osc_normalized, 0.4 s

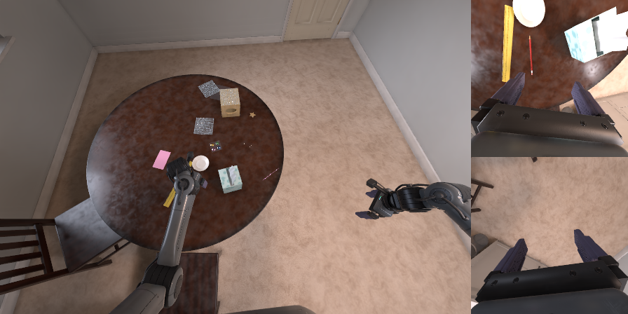R 279 -562 313, 7 1 -100, 72 -69 5, 94. L 465 164 251, 3 -8 -100, -40 -91 6, 94. Base. Camera 218 -6 1065, 40 -4 -91, -10 -100 0

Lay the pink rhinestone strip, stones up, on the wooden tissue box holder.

[0.000, 0.000, 0.000, 0.000, 0.000, 0.000, -1.00, 0.000, 0.000, 0.000, 0.000, 0.000, 0.000, -1.00, 0.355, 0.262, 0.000]
